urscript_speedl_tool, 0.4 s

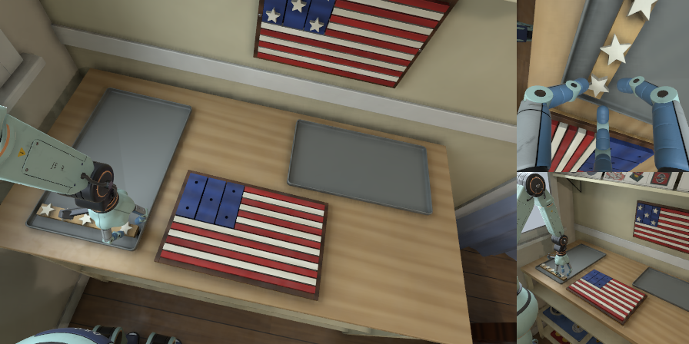R -261 762 236, 0 100 0, 28 0 96, 42, tips 0 -29 146, 25 15 146, -25 14 147. Base. Camera 1647, 9 88 46, 99 -10 0

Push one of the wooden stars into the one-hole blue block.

speedl(in_tool([0.000, -0.001, 0.022, 0.00, 0.00, 0.00]), a=5)
rq_move(181)
set_thumb([0.000, 0.000, 0.000])
set_index([0.000, 0.000, 0.000])
set_middle([0.000, 0.000, 0.000])
set_base([0.000, 0.000, 0.000])
